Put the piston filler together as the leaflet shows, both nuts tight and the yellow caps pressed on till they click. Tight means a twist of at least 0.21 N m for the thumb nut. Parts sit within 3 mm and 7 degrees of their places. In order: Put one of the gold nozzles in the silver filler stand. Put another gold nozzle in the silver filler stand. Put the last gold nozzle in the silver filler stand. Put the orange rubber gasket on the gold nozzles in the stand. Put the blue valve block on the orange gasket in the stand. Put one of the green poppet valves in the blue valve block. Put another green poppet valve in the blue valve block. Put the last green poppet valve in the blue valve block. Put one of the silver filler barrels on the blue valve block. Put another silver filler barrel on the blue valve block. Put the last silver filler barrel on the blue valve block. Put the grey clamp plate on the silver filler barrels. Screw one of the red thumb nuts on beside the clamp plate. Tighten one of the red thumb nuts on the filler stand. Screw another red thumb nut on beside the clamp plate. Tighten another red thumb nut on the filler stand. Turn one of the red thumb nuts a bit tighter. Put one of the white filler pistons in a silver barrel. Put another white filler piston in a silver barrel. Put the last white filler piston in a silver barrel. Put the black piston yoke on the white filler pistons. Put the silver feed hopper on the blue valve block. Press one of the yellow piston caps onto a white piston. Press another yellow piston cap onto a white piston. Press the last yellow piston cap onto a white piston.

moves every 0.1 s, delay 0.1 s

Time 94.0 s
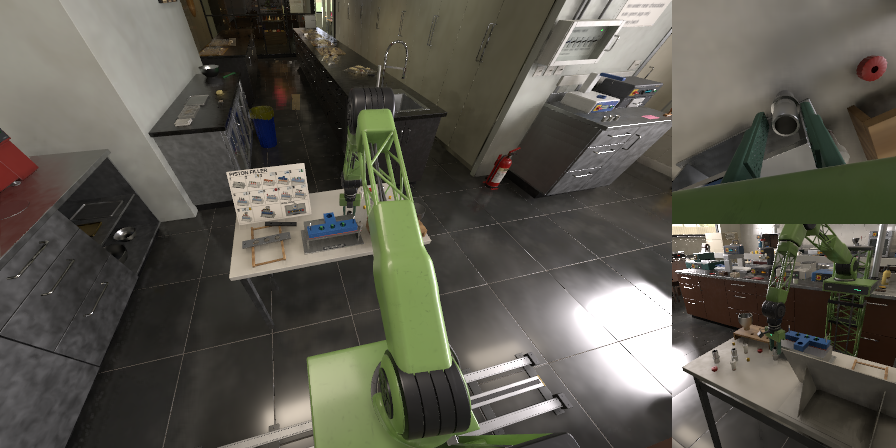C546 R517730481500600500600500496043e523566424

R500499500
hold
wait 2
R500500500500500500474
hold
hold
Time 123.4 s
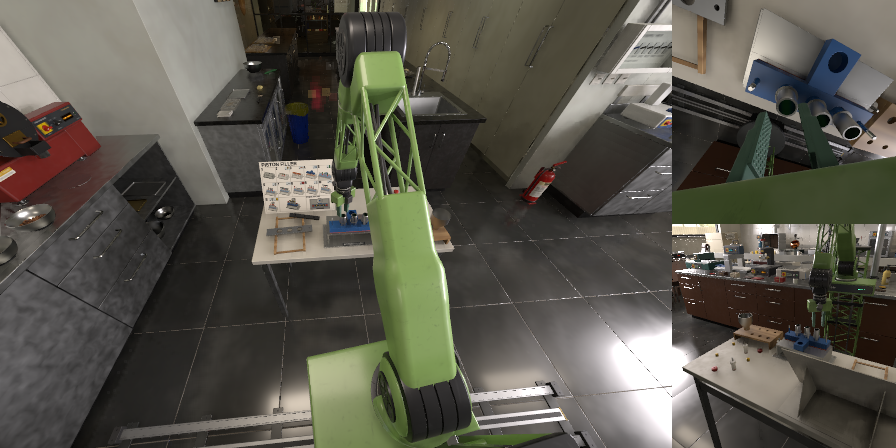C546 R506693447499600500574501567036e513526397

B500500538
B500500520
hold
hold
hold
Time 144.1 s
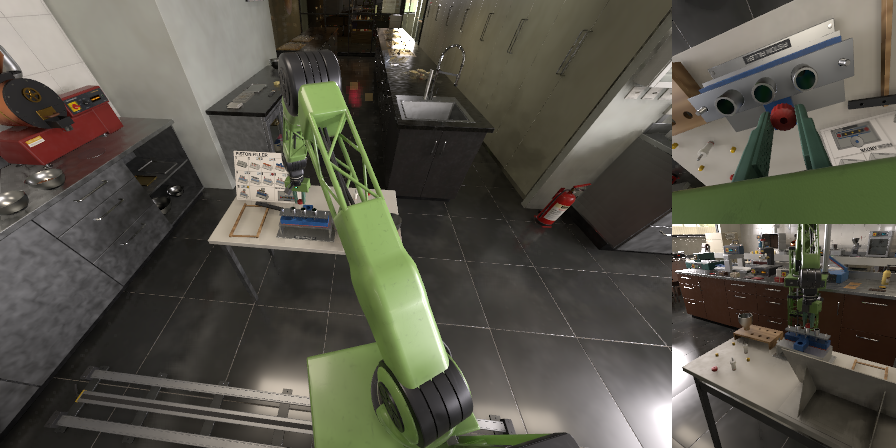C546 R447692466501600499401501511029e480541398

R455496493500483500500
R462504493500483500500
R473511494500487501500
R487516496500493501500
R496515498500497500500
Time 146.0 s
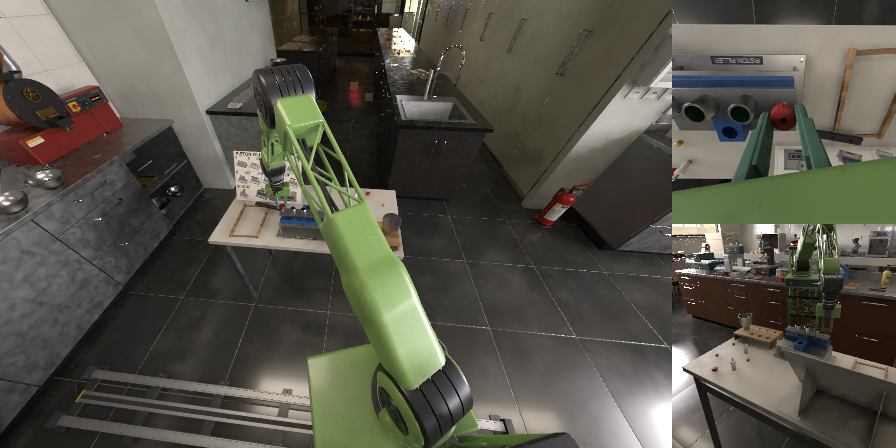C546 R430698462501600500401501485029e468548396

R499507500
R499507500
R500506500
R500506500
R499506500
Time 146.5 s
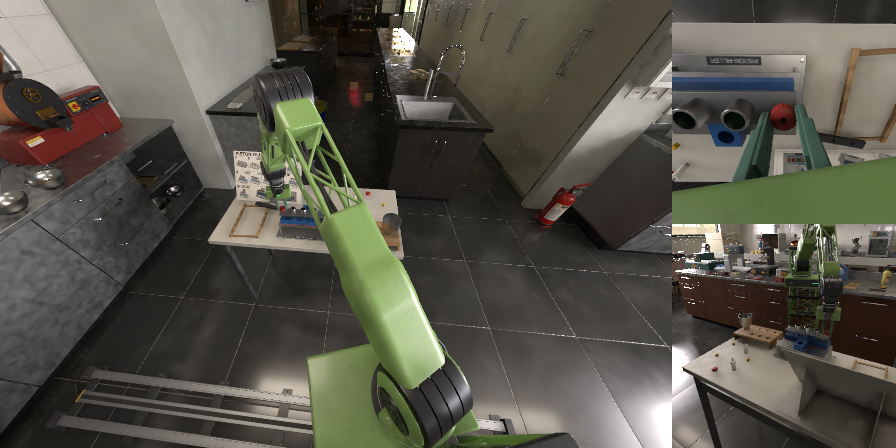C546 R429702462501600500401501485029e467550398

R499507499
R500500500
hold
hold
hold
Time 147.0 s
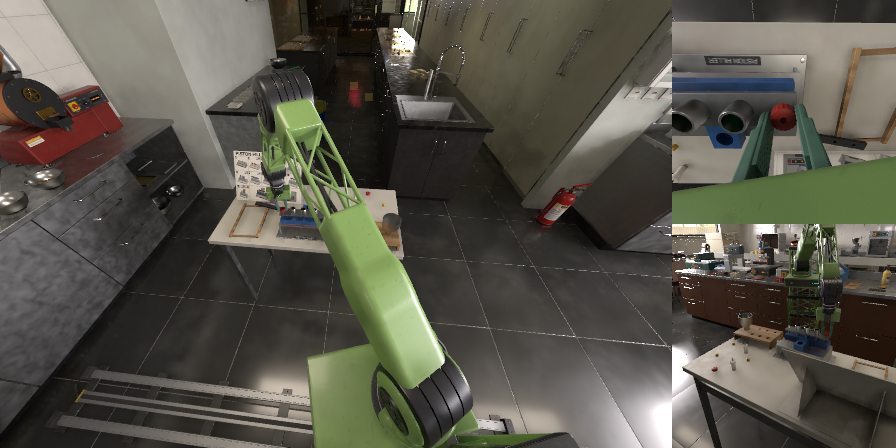C546 R429703463501600500401501485029e467551398

hold
hold
R499501499500517500500
R499501500500534500500
R499501500500541500500
R500501500500542500500
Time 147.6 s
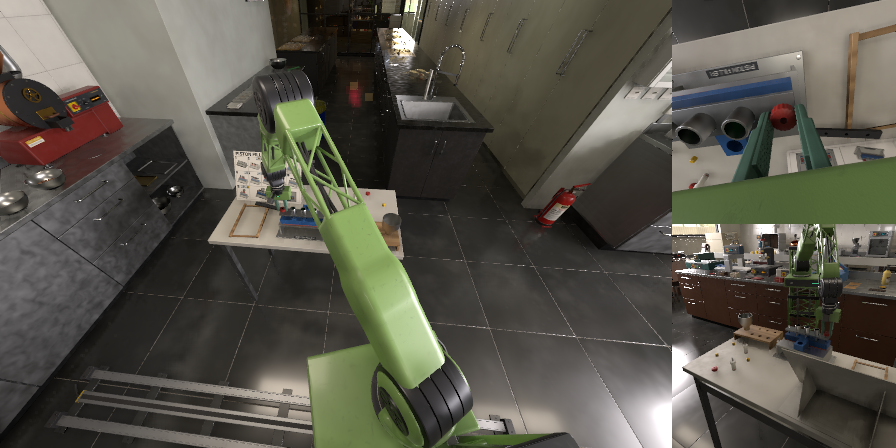C546 R429703463501600499401501517029e467551398

R500501500500542500500
R499501500500541500500
R499501499500541500500
R499501500500541500500
R499501500500540500500
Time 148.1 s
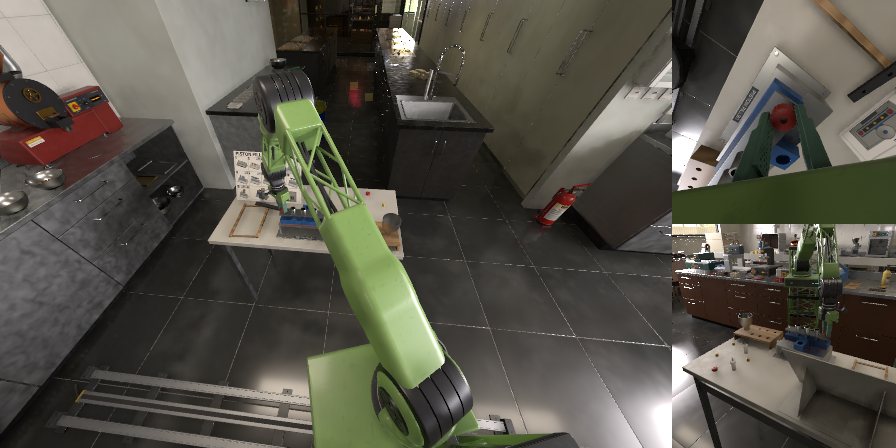C546 R430703462500600499442501581029e467551398

R498501500500540500500
R498501501500540500500
R498501501500540500500
R499501501500541500500
R499501501500541500500
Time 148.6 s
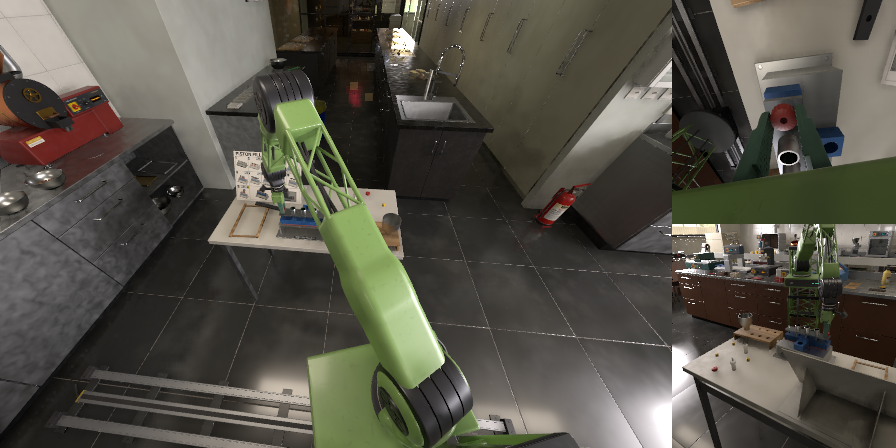C546 R430703463500600499513501599029e467551398

R498501502500540500500
R498501502500540500500
R498501502500540500500
R498500502501540500500
R499500502501541500500
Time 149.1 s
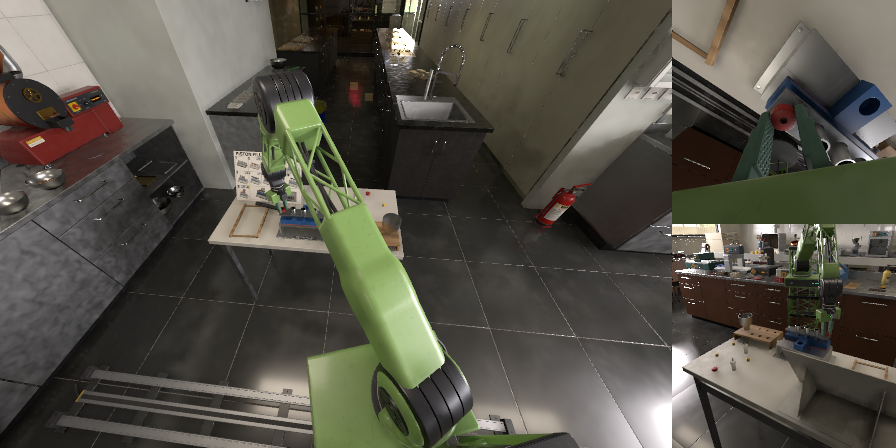C546 R430703462499600499577501564029e467551398

R499500502501541501500
R499500502501540500500
R499500502501540500500
R500500502501541500500
R500500502501542500500
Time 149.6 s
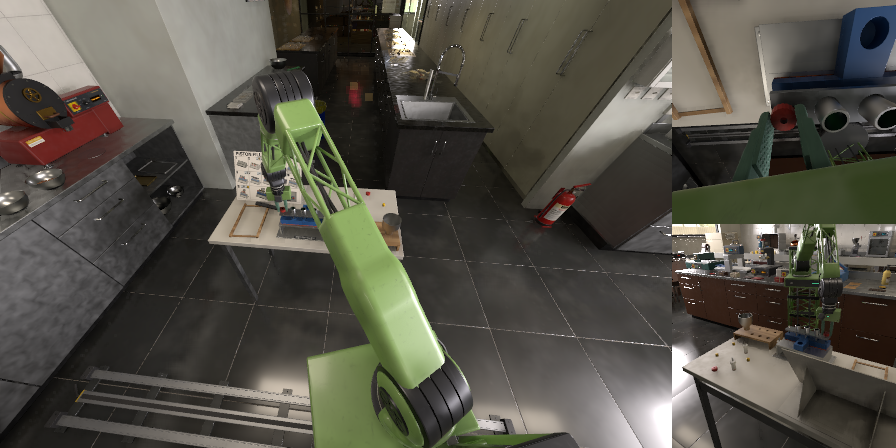C546 R430703462499600500600501493029e467551398

R500500502501542500500
R501500502500541500500
R501501502500540500500
R501501502501540499500
R500501502500540499500
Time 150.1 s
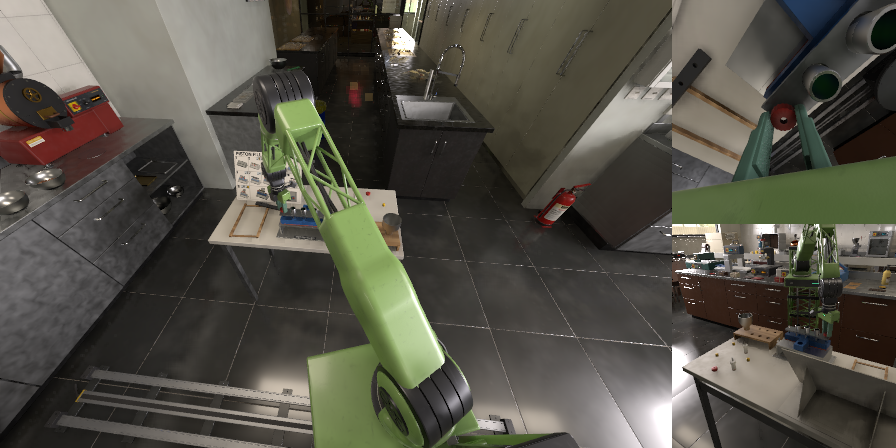C546 R430703462500600501562501421029e467551398

R501501502500541500500
R501501502500542500500
R501501501500542500500
R501501501500542500500
R501501501500542500500
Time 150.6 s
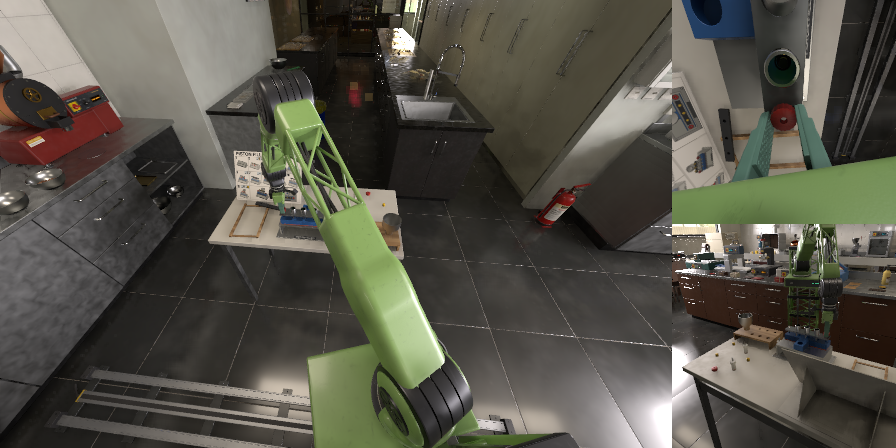C546 R429703462500600501497501400029e467551398

R501501501500541500500
R501501501500541500500
R501501501500541500500
R501501500500528500500
R501501500500512500500
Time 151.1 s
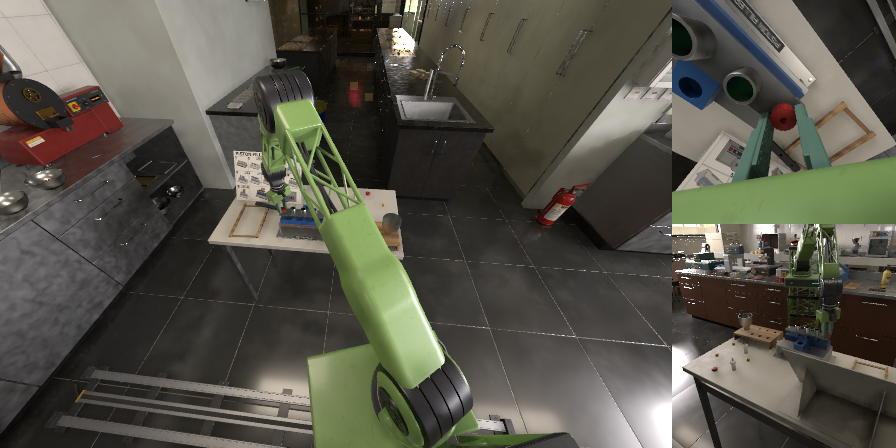C546 R429703462501600500430501429029e467551398

hold
hold
R501501500500483500515
R501501500500466500508
R501500500500459500500
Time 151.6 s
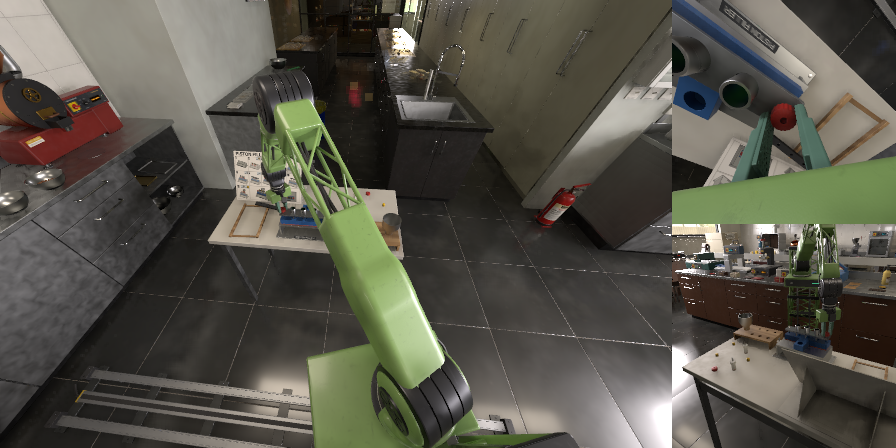C546 R430703462501600500439501421035e467551398

R500499500500459500500
R500500500500459500500
R500500501500459500500
R500500501500460500500
R500500500500460500500
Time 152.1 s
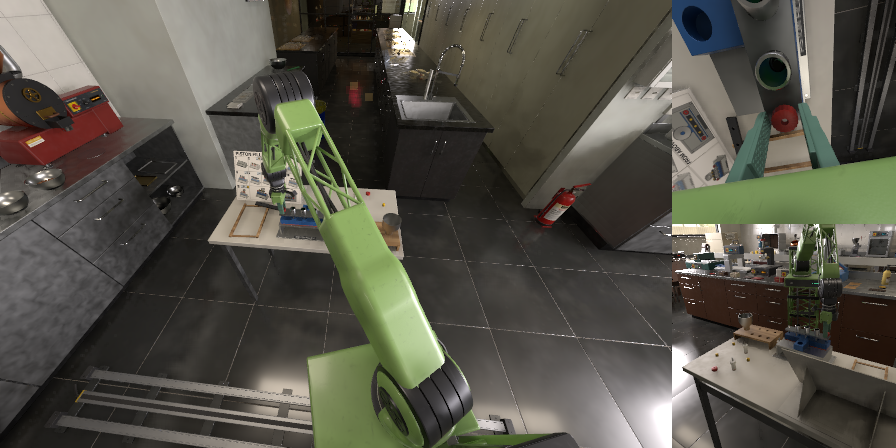C546 R430703463500600501512501401037e467551398

R499500500500460500500
R499500500500459500500
R500500500500459500500
R500500500500460500500
R500500500500460500500
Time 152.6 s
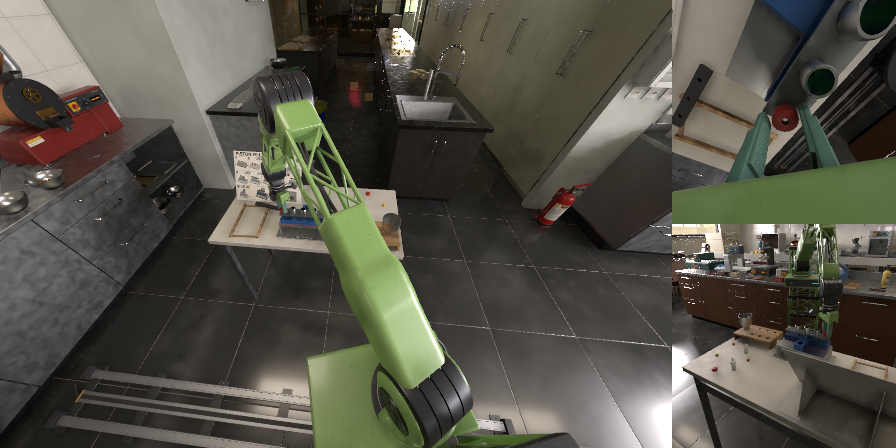C546 R430703463500600501578501437037e467551398

R500500500500459500500
R500500500500459500500
R500500500500460500500
R500500500500460500500
R500500500500460500500
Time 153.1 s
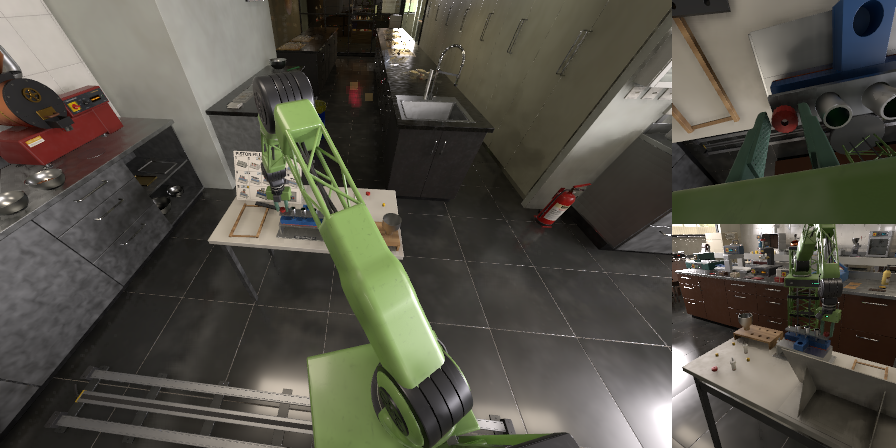C546 R429703463499600500600501509037e467551398

R500500500500459500500
R500500500500459500500
R500499500500460500500
R500499500500460500500
R500500500500459500500
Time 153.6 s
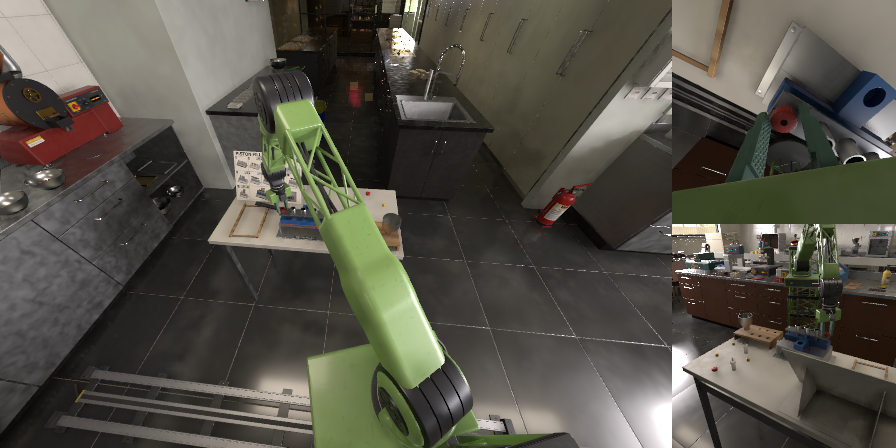C546 R429703463499600500566501575037e467551398

R501501500500459500500
R501500500500460500500
R500500500500460500500
R500500500500459500500
R500501500500459500500
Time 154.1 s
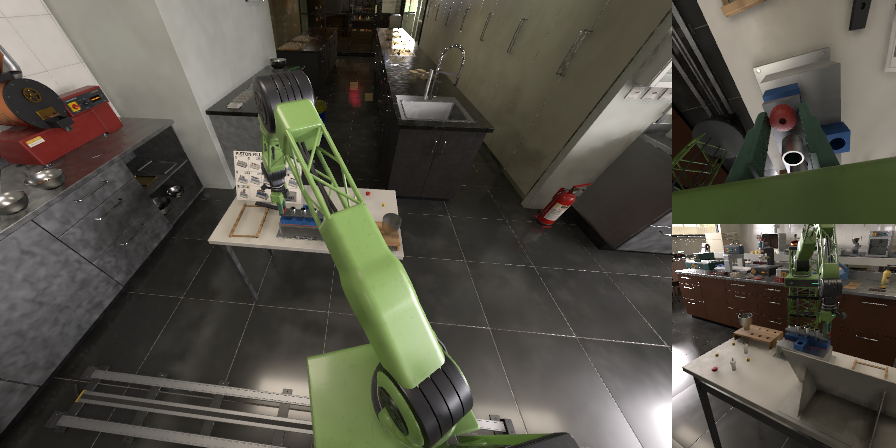C546 R429703463499600499494501600037e467551398

R500500500500460500500
R500500500500460500500
R500500500500460500500
R500500499500460500500
R499500499500459500500
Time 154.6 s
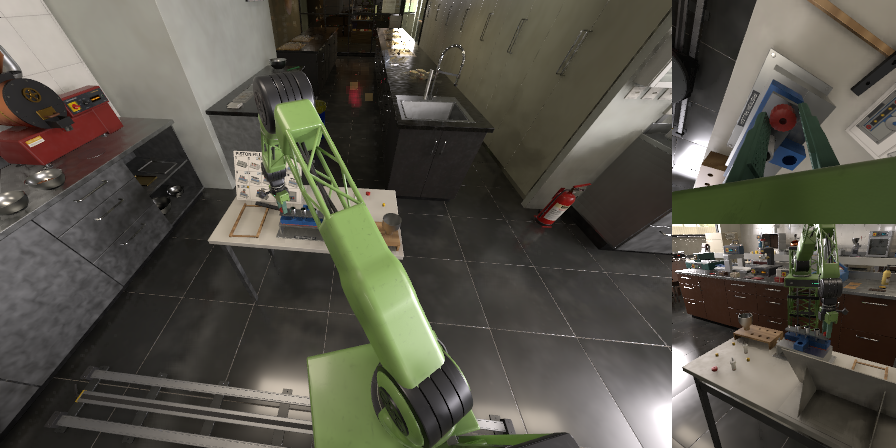C546 R430703463500600499427501568037e467551398

R499500500500459500500
R500500501500460500500
R501500501500460500500
R501500500500459500500
R500500500500464500500
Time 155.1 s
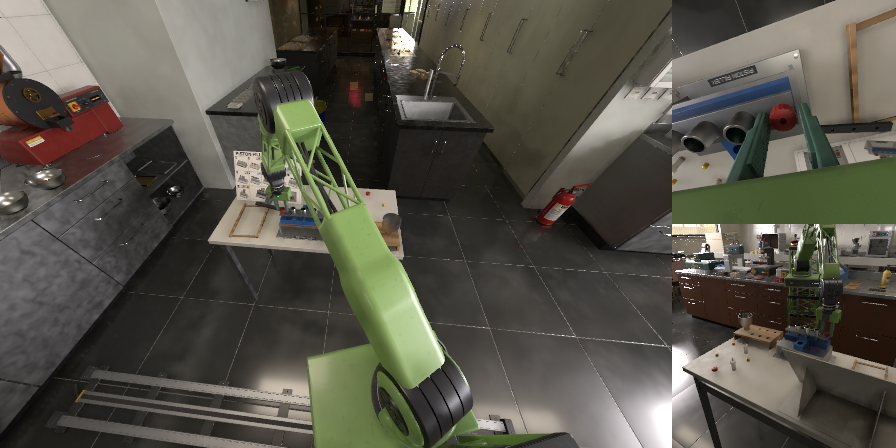C546 R430703463501600499400501497037e467551398

R500500500500480500500
hold
hold
R500500500500517501479
R500500500500534500500
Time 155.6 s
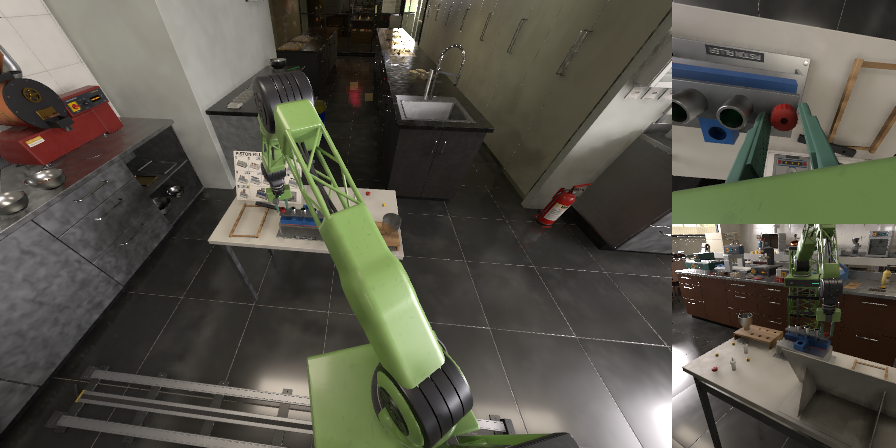C546 R430703462501600500403501475037e467551398

R500500500500541500500
R500500500500541500500
R500500500500541500500
R500500500500540500500
R500500500500540500500
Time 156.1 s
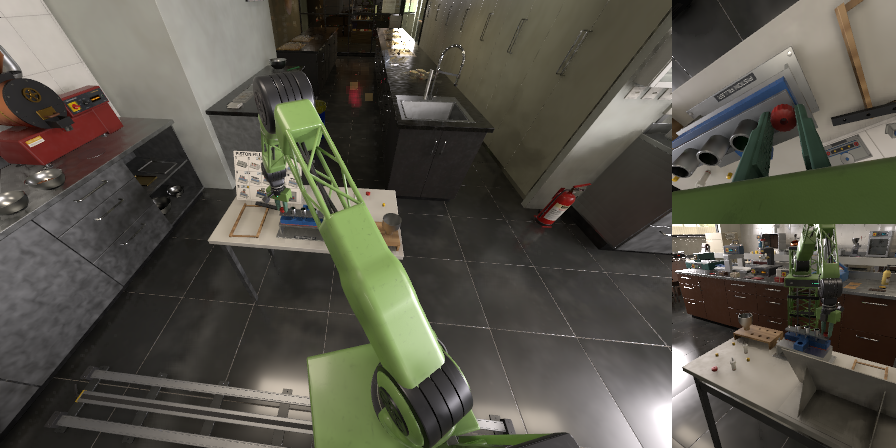C546 R430703462500600499413501549028e467551398

R500499500500541500500
R500499500500541500500
R500499500500541500500
R499499500500540500500
R499499500500540500500
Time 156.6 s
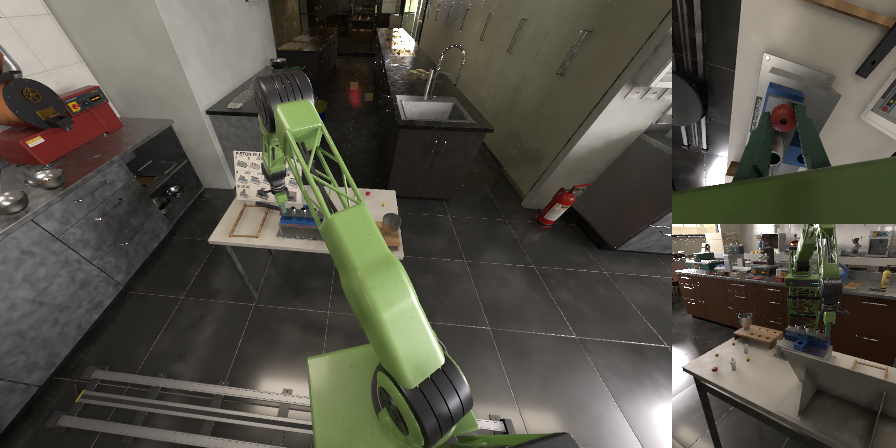C546 R430703462500600499471501596028e467551398

R499499500500541500500
R500499501500541500500
R500499501500540500500
R500499501500540500500
R499499501500541500500
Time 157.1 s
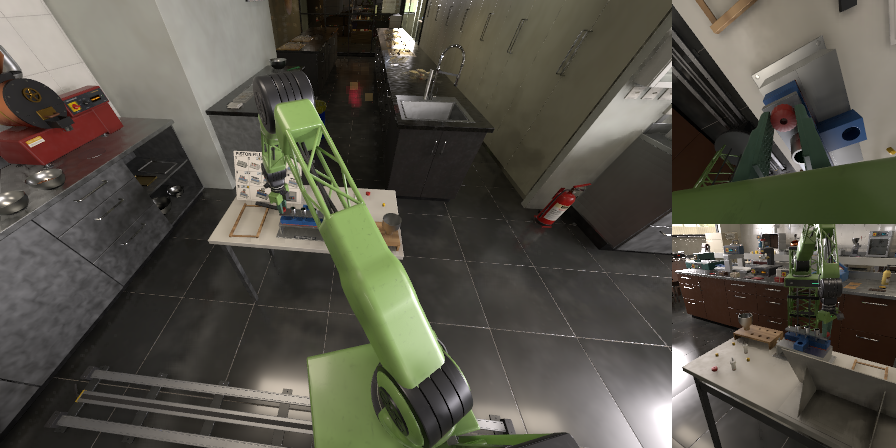C546 R430703462499600500546501589028e467551398

R499499502500541500500
R500499502500541500500
R500499502500541500500
R500499502500540500500
R499499502500540500500
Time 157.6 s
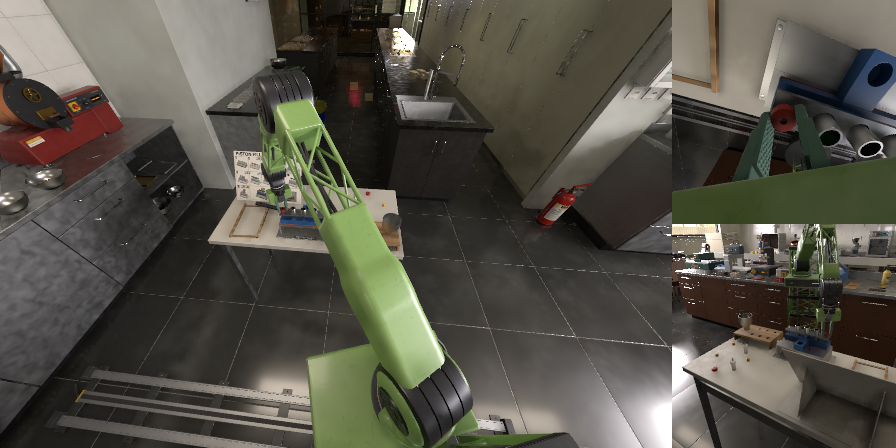C546 R430703462499600500595501531028e467551398

R499499502500541500500
R500499502501541500500
R500499502501540500500
R500499502500540500500
R500499502501541500500
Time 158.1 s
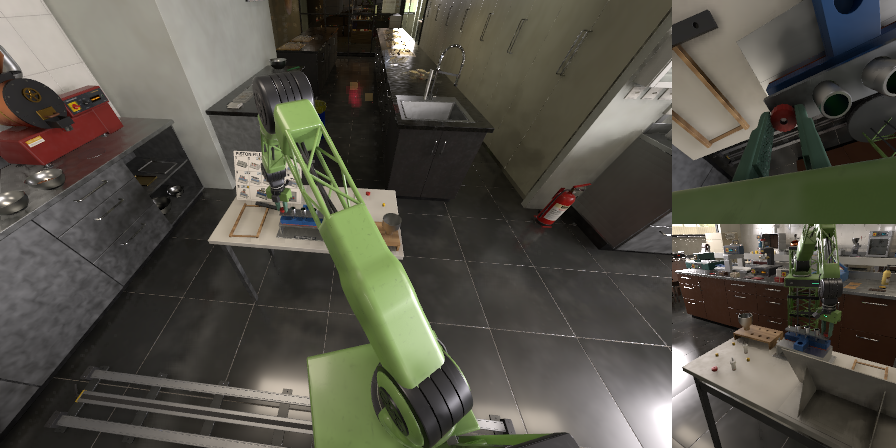C546 R430703462500600500590501457028e467551398

R500499502501541500500
R500500502500541500500
R500500502500541500500
R501500502501540500500
R501500501500540500500
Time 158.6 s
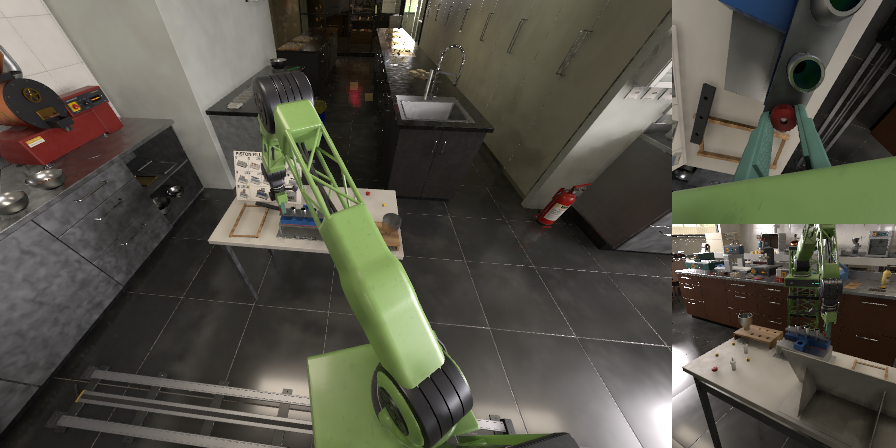C546 R429703462500600501534501406028e467551398

R501500501500541500500
R501500501500541499500
R500500501500540499500
R500500501500540500500
R501500501500541500500
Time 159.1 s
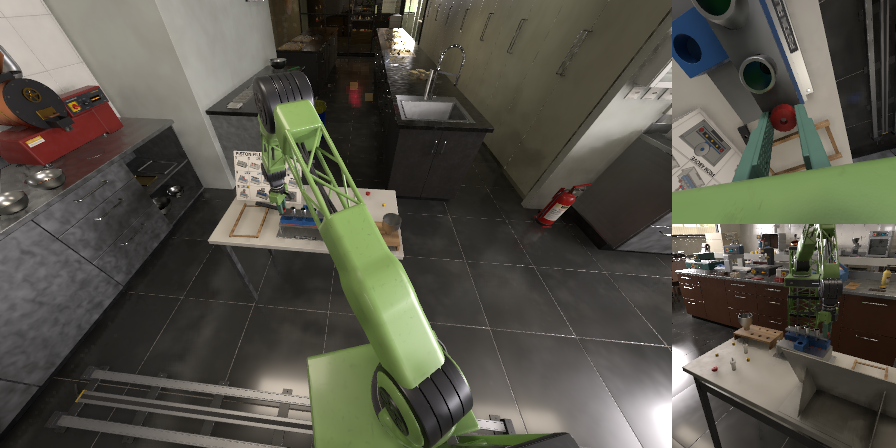C546 R429703462501600500460501409028e467551398

R501500501500536500500
R501499501500520500500
hold
hold
R500499501500483500515
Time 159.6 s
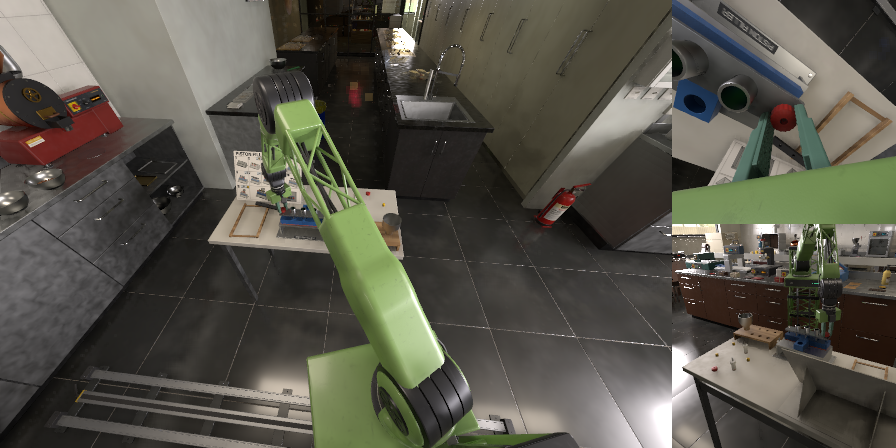C546 R430703462501600500426501433028e467551398

R500499501500466500509
R500499500500459500500
R500500499500459500500
R500500500500459500500
R500500500500459500500
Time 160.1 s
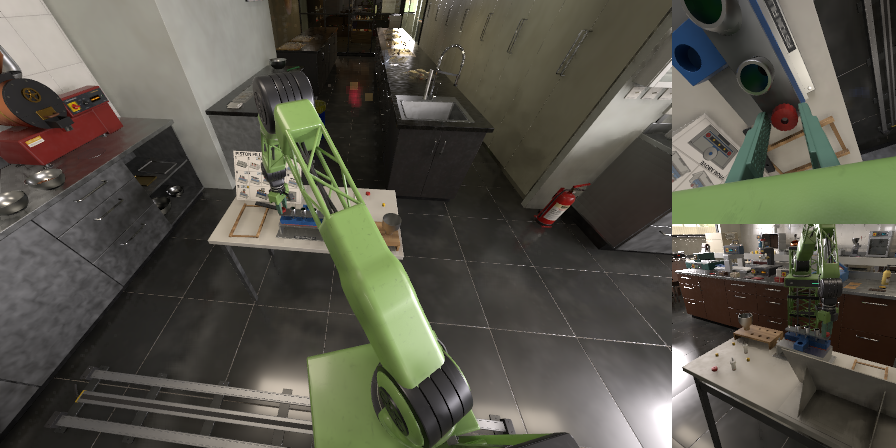C546 R430703463501600501488501401037e467551398

R500500500500459500500
R500500500500460500500
R500500500500460500500
R500500500500459500500
R500500500500459500500
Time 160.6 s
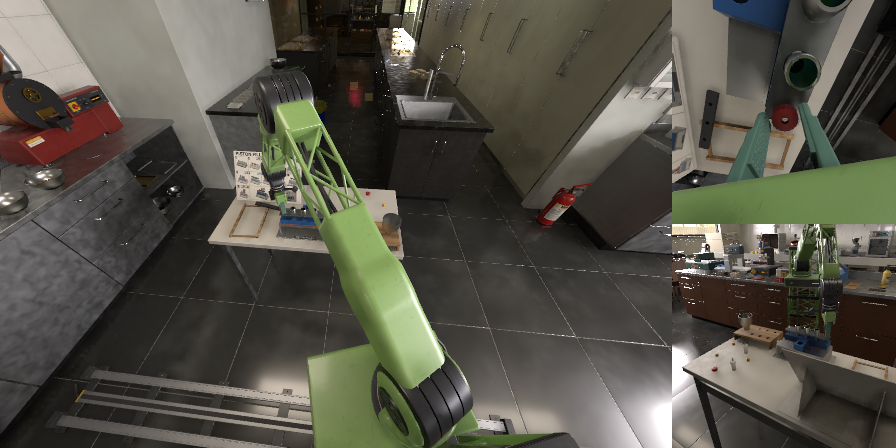C546 R430703463500600501555501416037e467551398

R500501501500460500500
R500501501500460500500
R501500500500460500500
R500500500500459500500
R500500500500459500500
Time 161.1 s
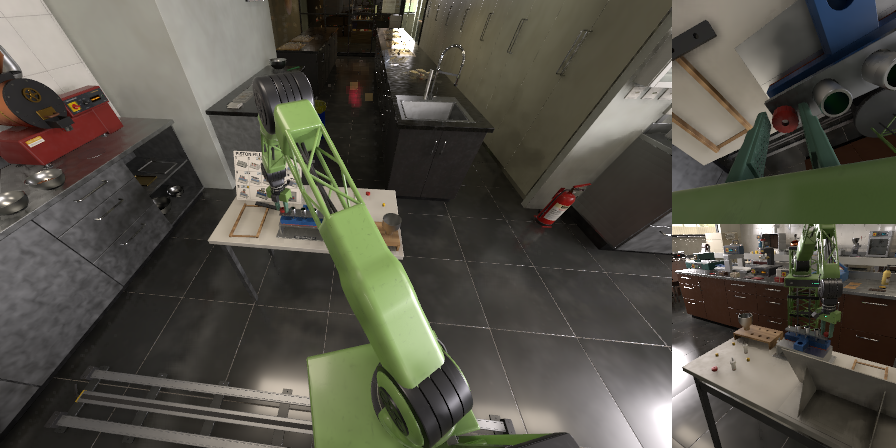C546 R430703463499600501597501478037e467551398

R500501500500460500500
R500500500500460500500
R500500500500460500500
R499500499500459500500
R500500499500459500500
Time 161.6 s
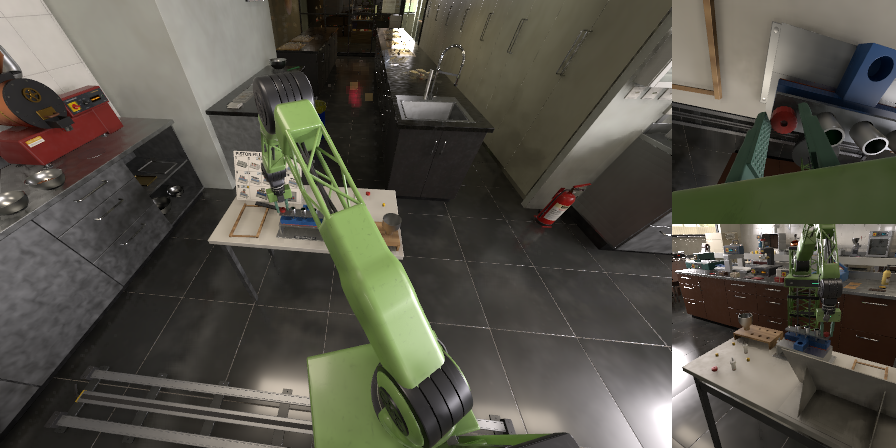C546 R429704463499600500586501552037e467551398

R500500500500460500500
R500500500500460500500
R500499500500459500500
R500499500500459500500
R500500501500460500500
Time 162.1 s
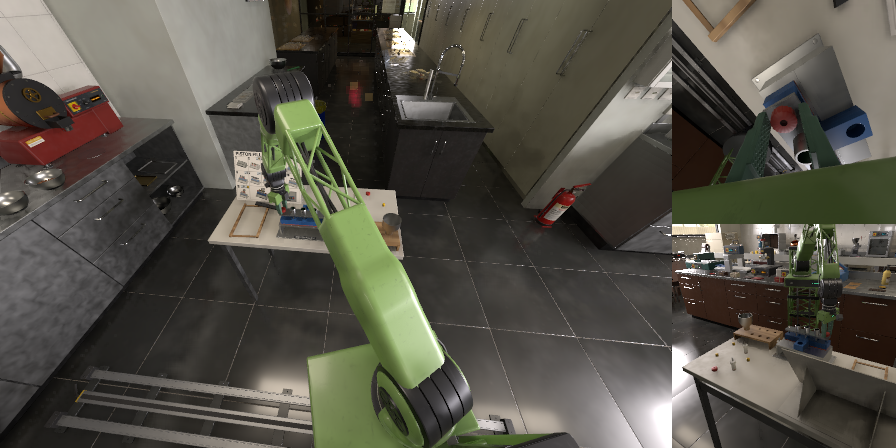C546 R429703463499600499525501597037e467551398

R500500501500460500500
R500500500500460500500
R500500499500460500500
R500501500500459500500
R500501500500459500500
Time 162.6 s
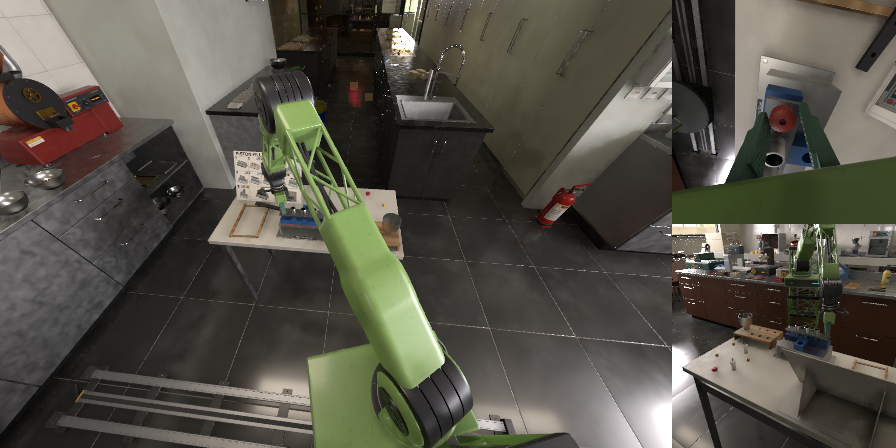C546 R429703463500600499451501587037e467551398

R501500500500460500500
R500499500500460500500
R500499501500459500500
R499500501500459500500
R500501500500460500500
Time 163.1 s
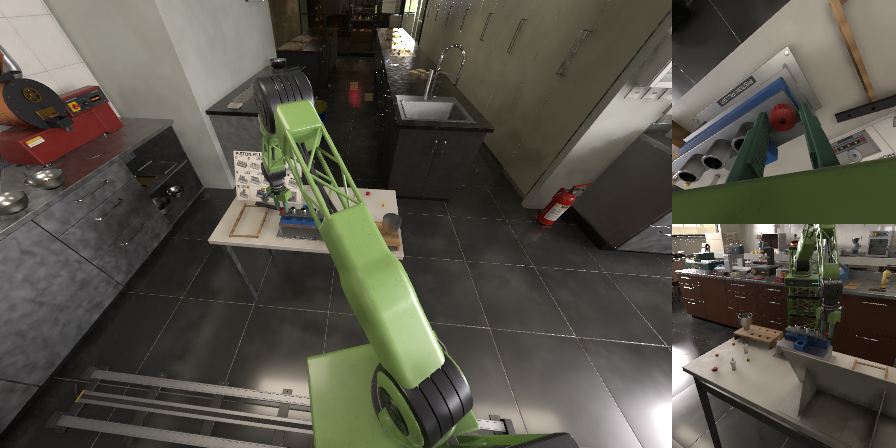C546 R429703463501600499404501528037e467552398

R500500500500460500500
R500500500500465501500
R500500500500480501500
hold
hold
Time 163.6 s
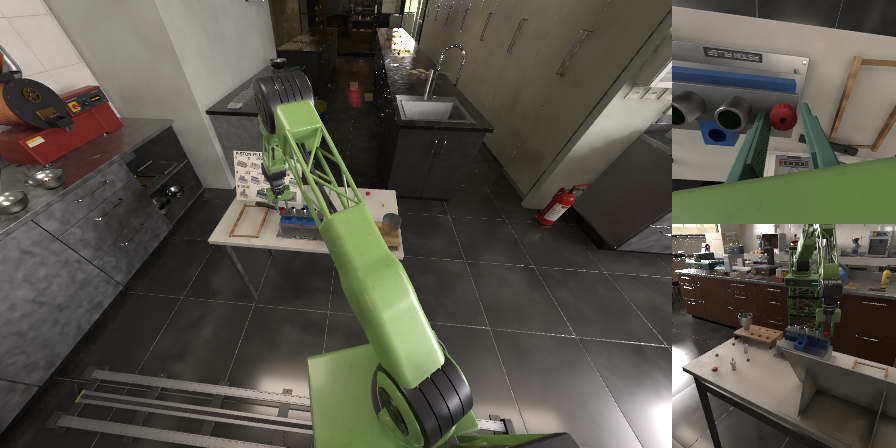C546 R429704463501600499404500473037e467551398

R500500500500517500479
R500500500500534500500
R500500499500540500500
R499500499500541499500
R499500499500541499500
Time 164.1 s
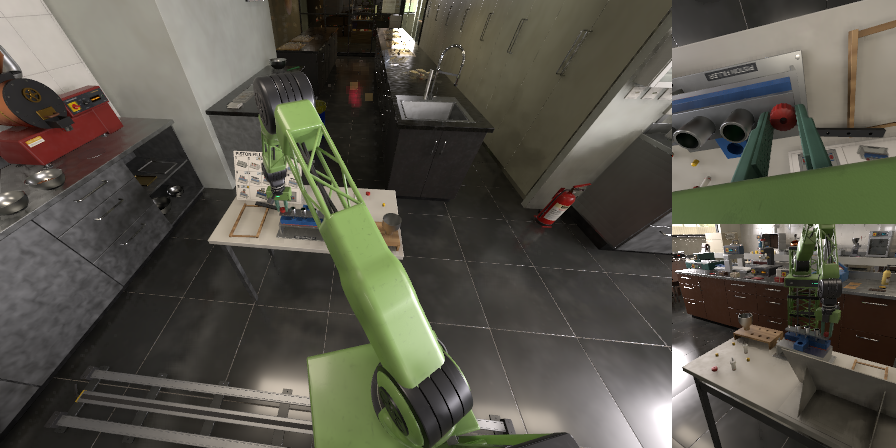C546 R429704463501600499404501528029e467551398

R499500499500541500500
R499500499500541500500
R499499499500541500500
R498499500500541500500
R498499500500540500500
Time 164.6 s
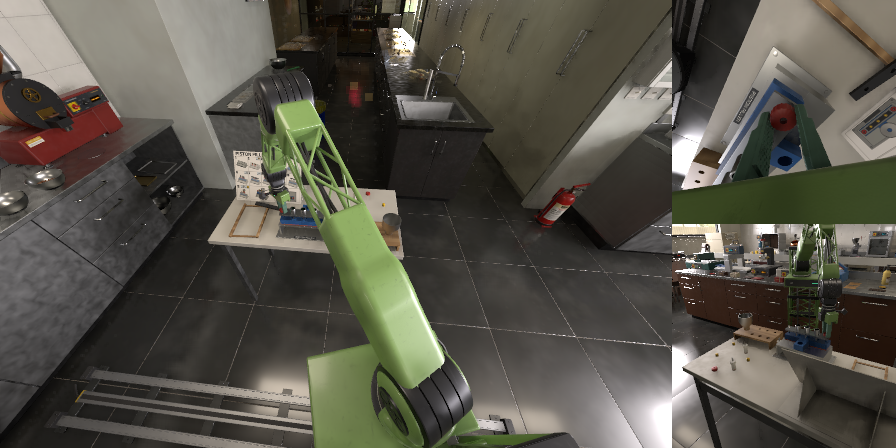C546 R430704463500600499444501583029e467551398

R498499500500540500500
R498500501500541500500
R498500501500541500500
R497500501500541500500
R497499502500541500500
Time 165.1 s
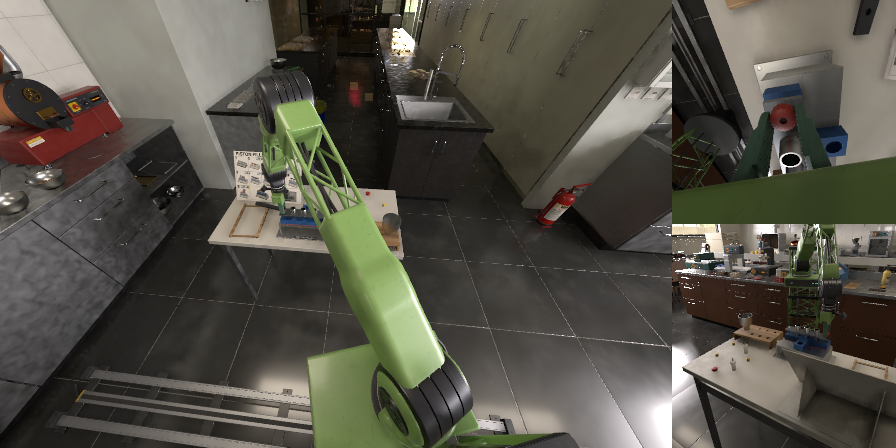C546 R430704462500600499518501598029e467551398

R497499502500541500500
R497499502501541501500
R497499503501540501500
R497499503501540501500
R497499503501541500500
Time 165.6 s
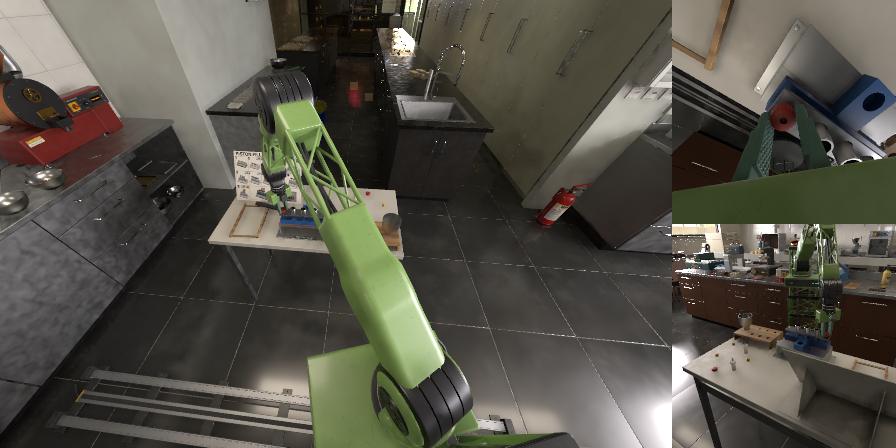C546 R430704462499600499581501559029e467551398

R498499503501541500500
R498499504501541500500
R498499504501541500500
R498499504501541500500
R498499504501541500500
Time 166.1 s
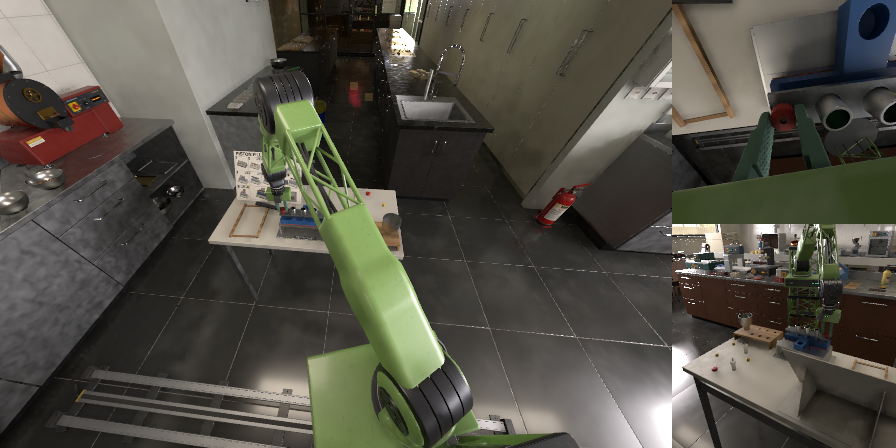C546 R430704462499600500599501485029e467551398

R499499503501540500500
R499499503501540499500
R500499503501541499500
R500499503501541500500
R500499503500541500500
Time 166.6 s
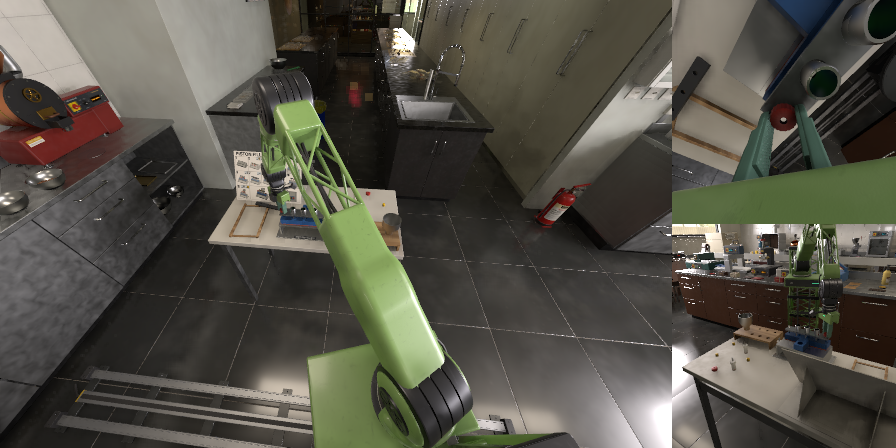C546 R429704462500600501554501416029e466551398

R500499503500541500500
R501499502500541500500
R501499502500540500500
R501499502500540500500
R501499501500541500500
